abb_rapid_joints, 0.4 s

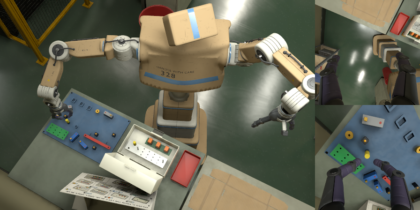R joints 92 89 -118 82 -63 4 -28, 222 -632 87, 0 0 -100, -37 93 0, 27, tips 0 -22 146, 0 22 147. L joints 155 3 142 69 85 77 -42, 378 373 517, 0 0 -100, 0 -100 0, 126, tips 0 75 146, 0 -74 147. Torso joints 650. Base. Camera 882 -37 1718, -43 -5 -90, -8 100 -1
T_ROB_R: MoveAbsJ [91.7,89.5,-118.3,81.6,-63.4,3.8,-28.5], vmax, fine, tool0;
T_ROB_R: g_MoveTo 27.3;
T_ROB_R: Set_thumb [0.0,-22.3,145.7];
T_ROB_R: Set_index [0.0,21.5,146.8];
T_ROB_L: MoveAbsJ [154.7,3.2,142.0,69.0,84.8,76.9,-41.5], vmax, fine, tool0;
T_ROB_L: g_MoveTo 126.1;
T_ROB_L: Set_thumb [0.0,74.5,146.0];
T_ROB_L: Set_index [0.0,-74.1,146.5];
Set_torso [649.7];
Set_base [0.0,0.0,0.0];

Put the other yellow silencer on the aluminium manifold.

T_ROB_R: MoveAbsJ [91.7,89.4,-118.3,82.0,-63.4,3.6,-28.0], vmax, fine, tool0;
T_ROB_R: g_MoveTo 27.4;
T_ROB_R: Set_thumb [0.0,-21.9,145.3];
T_ROB_R: Set_index [0.0,21.6,146.7];
